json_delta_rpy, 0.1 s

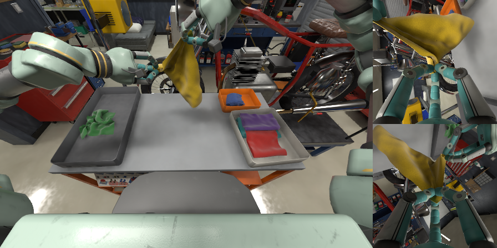R 511 -6 1360, 53 57 -63, 24 62 75, 1, tips 0 -7 146, 8 3 145, -9 5 146. L 509 113 1267, 69 -59 -43, -66 -25 -71, 3, tips 0 9 147, 6 -7 146, -10 -5 147. Base. Head 0 52. Camera 101 2 1486, 61 0 -79, 0 -100 0

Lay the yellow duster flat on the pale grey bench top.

{"right": {"position": {"x": 0.3, "y": -0.4, "z": 0.0}, "grip": 0.00}, "left": {"position": {"x": 0.2, "y": -0.4, "z": -0.1}, "grip": 0.00}}
